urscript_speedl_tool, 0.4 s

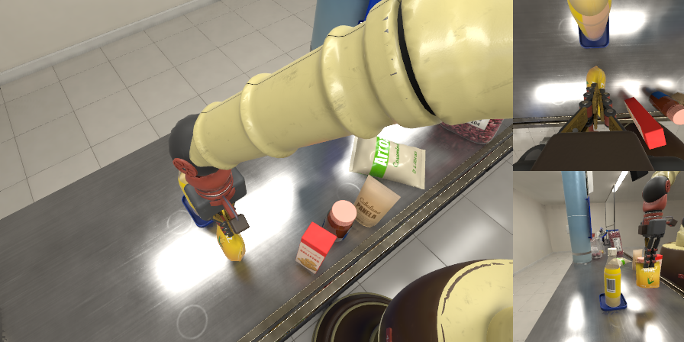R -82 579 236, 1 100 1, 82 -1 57, 1. Camera 762, -3 84 54, 100 4 0

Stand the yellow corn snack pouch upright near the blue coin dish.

speedl(in_tool([0.142, -0.172, 0.040, -0.01, 0.01, -0.02]), a=5)
rq_move(255)
